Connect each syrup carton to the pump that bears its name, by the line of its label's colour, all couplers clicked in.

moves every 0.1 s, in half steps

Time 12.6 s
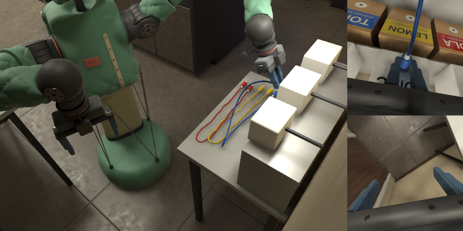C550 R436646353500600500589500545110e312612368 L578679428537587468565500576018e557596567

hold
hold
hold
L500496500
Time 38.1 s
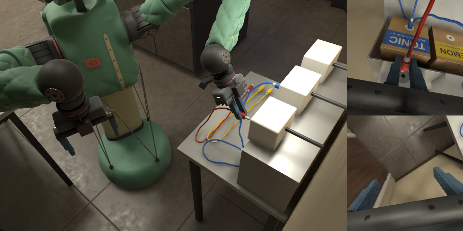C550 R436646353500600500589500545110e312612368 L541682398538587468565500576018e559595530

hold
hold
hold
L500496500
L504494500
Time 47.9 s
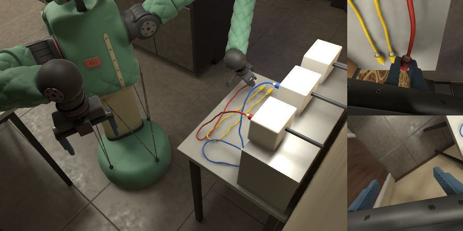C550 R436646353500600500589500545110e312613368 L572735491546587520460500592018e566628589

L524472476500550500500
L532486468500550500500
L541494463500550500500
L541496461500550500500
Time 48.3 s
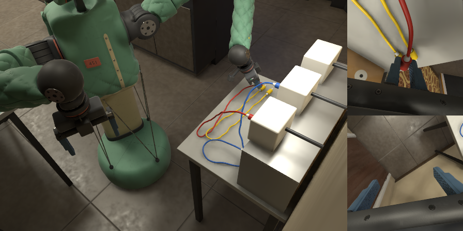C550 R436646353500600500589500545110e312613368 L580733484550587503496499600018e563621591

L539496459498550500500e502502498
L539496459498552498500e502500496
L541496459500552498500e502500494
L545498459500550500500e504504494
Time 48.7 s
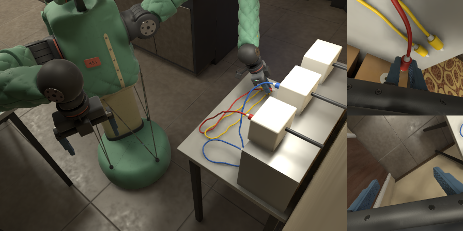C550 R436646353500600500589500545110e312613368 L589733475547587484533499594018e562618591

L547498461498548502500e505504492
L545496465498544500500
L538496471500536500500
L528494478500526500500
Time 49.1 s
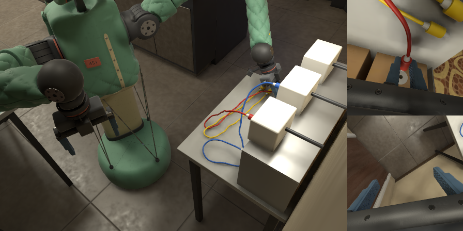C550 R436646353500600500589500545110e312613368 L598733467540587471560500580018e562617590

L519494485498518498500
L508496495498510498500
hold
hold
hold
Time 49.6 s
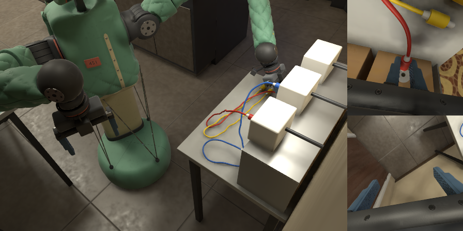C550 R436646353500600500589500545110e312613368 L600733466539586468565500576018e562617590

hold
hold
L496496500
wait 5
L502496502
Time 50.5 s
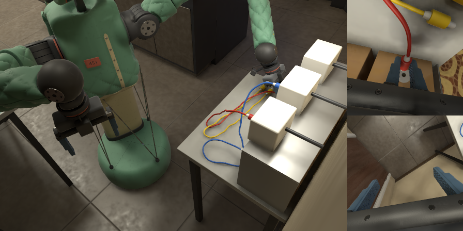C550 R436646353500600500589500545110e312613368 L600733466539586468565500576018e562618590

L506494500
L508494501
L506494498
L506494498
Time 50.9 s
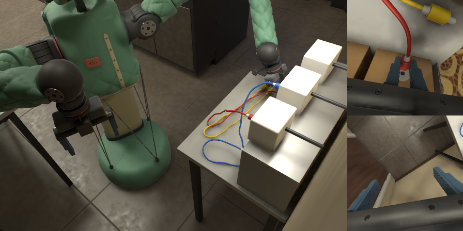C550 R436646353500600500589500545110e312613368 L602733465539586468565500576018e562618590

L508494499
L508494499
L508496497500500500500
L506496494
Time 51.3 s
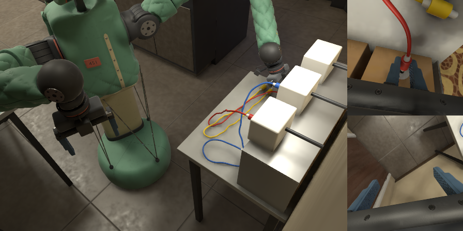C550 R436646353500600500589500545110e312613368 L604733464538586468564500576018e563618589

L506496494
L506494494e511510483
L506494494e511510483
L504496494
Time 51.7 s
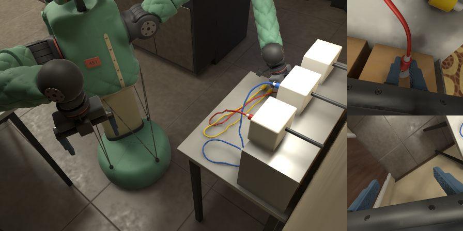C550 R436646353500600500589500545110e312613368 L606732463538587468565500576018e563619587

L506496494500500500500
L508496495
L509496493
L509496493
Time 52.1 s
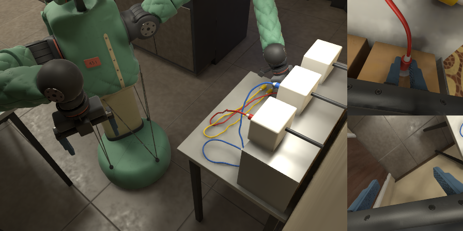C550 R436646353500600500589500545110e312613368 L607732462538587468565500576018e564620587

L511496493
L513498491
L515498489
hold
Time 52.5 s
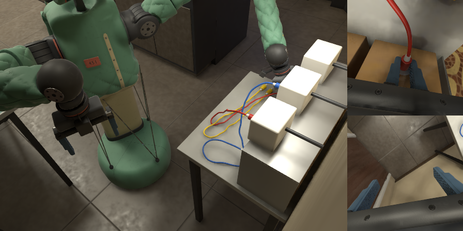C550 R436646353500600500589500545110e312613368 L608732461537587468565500576018e565621586

hold
L502496500
L494496506
L494496506
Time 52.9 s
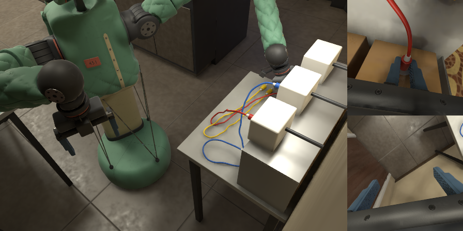C550 R436647353500600500589500545110e312613368 L608732461538587468565500576018e565621586

L494496506
hold
hold
L496494504500500500500
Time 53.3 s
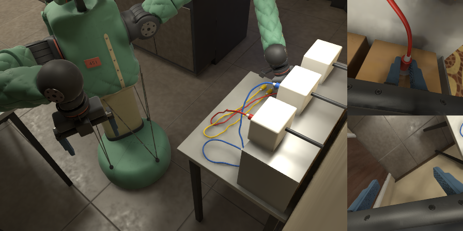C550 R436646353500600500589500545110e312613368 L608732461538586467565500576018e565621587

hold
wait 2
L496494504500500500513
hold
hold
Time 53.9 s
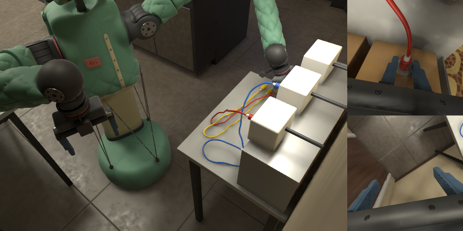C550 R436646353500600500589500545110e312613368 L608732461538587467565500576031e564621587

hold
L498496502500498500495
L489486509502492500500
L478468521502482500500
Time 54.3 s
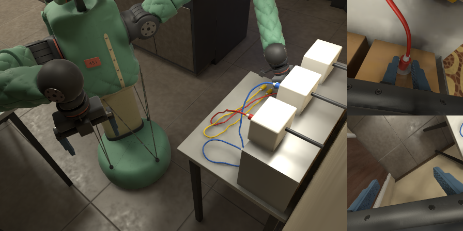C550 R436646353500600500589500545110e312613368 L608732462539587469563500578026e564620587

L468450532500468500500
L461444539500456498500
L459454539500448498500e491474491
L463468535500446500500e499484480
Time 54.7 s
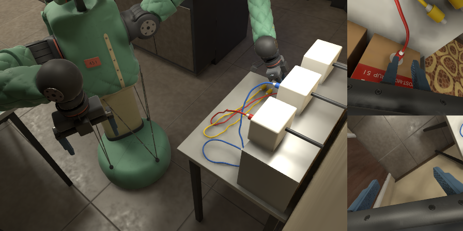C550 R436646353500600500589500545110e312613368 L601722469547586481537500593026e559612589

L469482534500446500500e506492474
L472486532500446500500e508496473
L470490532502448500500e510498469
L470492532502448500500e513498465
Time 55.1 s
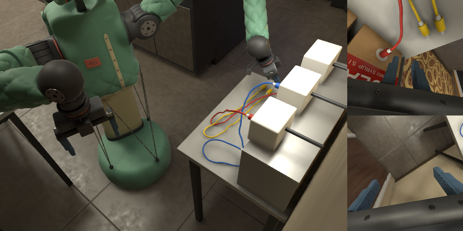C550 R436646353500600500589500545110e312613368 L595719476550587501498500600026e559609586

L474500526500448500500e517504459
L478510521500448500500e523512454
L485524517500446500500e528520448
L489532513500446500500e530524444
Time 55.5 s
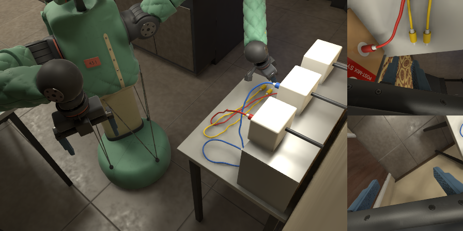C550 R436646353500600500589500545110e312612368 L590722480546587520460500592026e562610579

L491534511500454500500e526522446
L491526507500462500500e521520453
L492518505500472500500
L494512506500480500500
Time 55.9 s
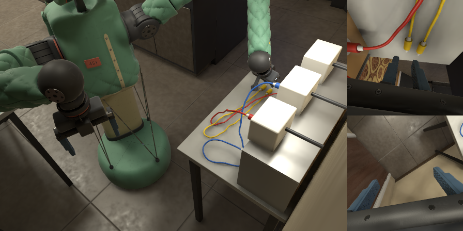C550 R436646353500600500589500545110e312613368 L589729482538587533435500576026e566614572

L496504504500490500500
L498498502500496500500
L498496502
hold
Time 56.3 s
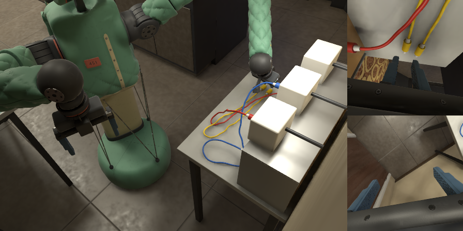C550 R436646353500600500589500545110e312613368 L589730482536587535431500573026e566614571

L498498502500500500503
L500508502500502500500
L502520504500506500500
L505536508500506500500
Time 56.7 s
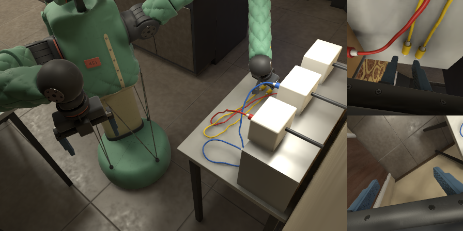C550 R436646353500600500589500545110e312613368 L589733482537587534433500574029e567615570

L507546509500506500500
L507546509500506500500
L506536506
L502524506
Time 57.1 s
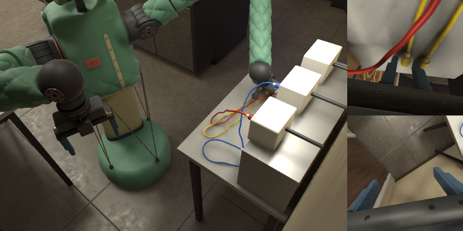C550 R436646353500600500589500545110e312613368 L591743484538587533435499576029e570621569

L500514504
L500504504
hold
hold
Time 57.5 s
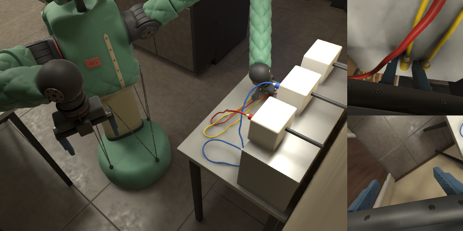C550 R436646353500600500589500545110e312613368 L592745484538587533435499576029e570622569

L498496502500502500470
hold
hold
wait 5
L498494500
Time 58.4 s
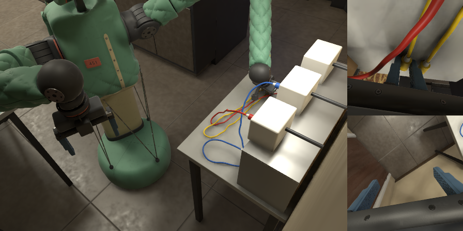C550 R436646353500600500589500545110e312613368 L592745484538587532436499577018e570622569

hold
hold
hold
L496470500498510498500e494484496
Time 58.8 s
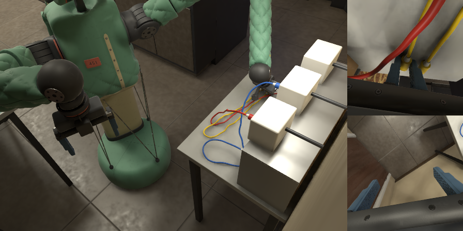C550 R436646353500600500589500545110e312613368 L592744484538587532437499577018e570622569

L492442493498522498500
L481420485500536500500
L468414474502546500500
L455420463500550500500
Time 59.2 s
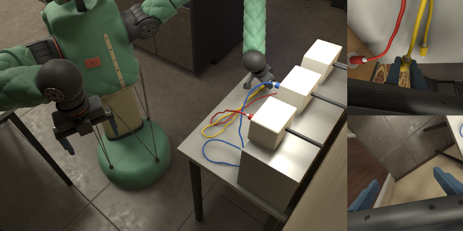C550 R436646353500600500589500545110e312613368 L587728479546586520461500592018e565613575

L447434456500548500500e482464497
L444450448500550500500e489470485
L442464442500550500500e498482476
L443480434500550500500e507494464
